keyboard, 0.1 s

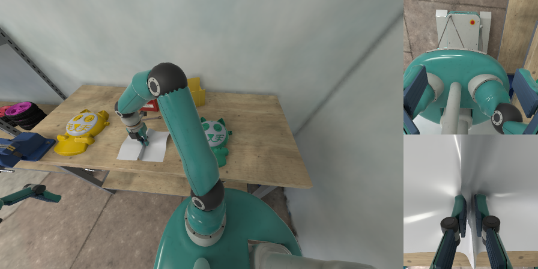R -298 582 400, -1 100 0, 100 1 -6, 9. L -300 294 10, 0 100 0, 9 0 100, 96. Camera 1498, 0 79 61, 100 0 0

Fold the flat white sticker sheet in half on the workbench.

R> r1 x5
